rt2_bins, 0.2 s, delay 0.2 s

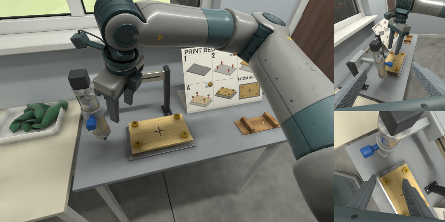R 505 25 242, 25 15 -96, 79 -60 11, 61. L 402 311 391, 37 -82 -44, -91 -41 0, 110. Base. Head -14 44. Camera 134 -17 573, 70 -17 -70, -24 -97 0

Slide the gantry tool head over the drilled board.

0 123 140 132 133 127 99 133 128 128 128 128 128 128 36 128 128 128 128 128
